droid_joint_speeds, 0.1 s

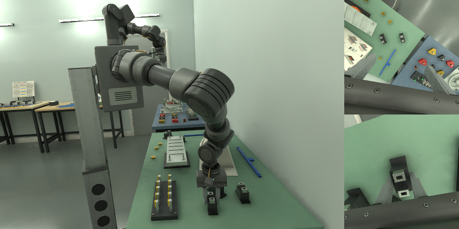R joints 63 68 -116 110 -44 -25 -124, 304 -449 35, 0 0 -100, -93 38 0, 36. L joints -13 141 21 120 -60 41 148, 401 399 522, 0 0 -100, 0 100 0, 110. Torso joints 881. Base. Camera -49 -1048 552, 33 92 -23, 94 -35 -6

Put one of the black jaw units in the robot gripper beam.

[0.05, 0.04, 0.01, 0.07, -0.07, 0.00, 0.03, 1.00, 0.00, 0.00, 0.00, 0.01, 0.00, 0.00, 0.00, 0.00, 0.001, 0.000, 0.000, 0.00]
